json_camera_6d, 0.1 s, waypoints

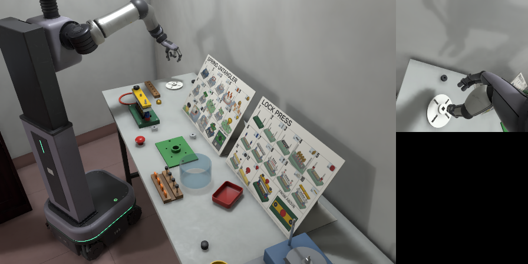R -134 -399 1900, 3 83 56, 95 14 -27, 42, tips 13 12 104, 20 66 105, 6 67 105, -8 34 55. Base. Camera 887, -2 -82 -57
{"arm": {"position": [-0.134, -0.399, 1.900], "rotation": [0.306, -0.538, 0.786, 0.951, 0.144, -0.272], "gripper": 0.042, "thumb": [0.013, 0.012, 0.104], "index": [0.020, 0.066, 0.105], "middle": [0.006, 0.067, 0.105], "ring": [-0.008, 0.034, 0.055]}, "base": [0.000, 0.000, 0.000]}

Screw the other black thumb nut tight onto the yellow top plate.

{"arm": {"position": [-0.106, -0.384, 1.909], "rotation": [0.193, -0.551, 0.812, 0.981, 0.084, -0.176], "gripper": 0.043, "thumb": [0.013, 0.012, 0.104], "index": [0.020, 0.066, 0.105], "middle": [0.006, 0.067, 0.105], "ring": [-0.008, 0.034, 0.055]}, "base": [0.001, 0.000, 0.000]}
